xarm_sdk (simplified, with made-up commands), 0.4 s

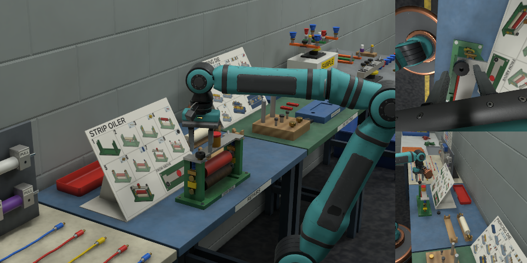R 371 43 1014, 0 -1 -100, 99 15 0, 46. Base. Camera -169 1783 1724, 28 -90 -34, -95 -30 0
arm.set_servo_cartesian([371.4, 43.3, 1013.9, -179.9, 0.5, 98.6])
arm.set_gripper_position(354)
base.move(0.0, 0.0, 0.0)

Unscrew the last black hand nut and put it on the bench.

arm.set_servo_cartesian([371.6, 46.8, 993.0, -180.0, 0.0, 98.6])
